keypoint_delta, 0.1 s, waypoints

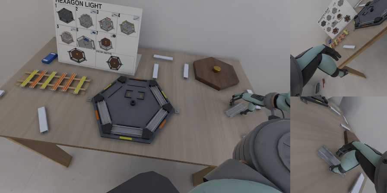R 443 476 326, -2 100 4, -49 -5 87, 41, tips 12 13 105, 18 66 106, 3 67 105. L -409 324 51, 0 100 5, -4 5 -100, 41, tips 12 -12 104, 18 -66 106, 4 -66 105. Base. Head -28 45. Camera 495, 5 79 61, 100 -7 0

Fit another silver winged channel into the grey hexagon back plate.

R500504500502500496498500504t500501500i500500500m500500500 L499500500501500496501500505t500500500i500501500m500499500 B500500501 E500500
